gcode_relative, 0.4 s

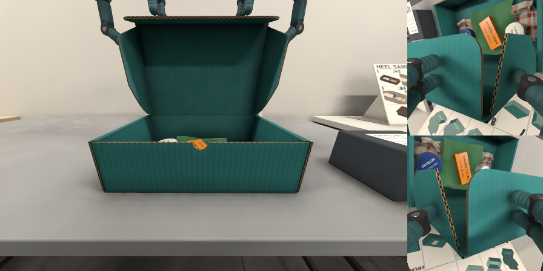R 498 -112 261, -14 56 -82, -21 79 57, 77, tips 0 -49 146, 12 45 147, -12 46 146. L 499 120 261, -16 -56 -81, 22 78 -59, 73, tips 0 46 145, 12 -44 147, -12 -45 146. Base. Head 0 19. Camera 188 0 152, 95 0 -32, 0 -100 0

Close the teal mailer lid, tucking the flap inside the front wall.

T1 G91 G1 X-12.1 Y12.6 Z-9.3 A-10.3 B-2.8 C2.8 S86.2
T1 M100 (thumb) 0.0 -4.0 -0.1
T1 M100 (index) 0.0 3.0 0.0
T1 M100 (middle) 0.0 4.8 -0.2
T2 G91 G1 X-11.4 Y-12.4 Z-10.3 A10.4 B-3.0 C-3.9 S84.3
T2 M100 (thumb) 0.0 5.8 0.0
T2 M100 (index) 0.0 -2.4 0.0
T2 M100 (middle) 0.0 -4.3 0.0
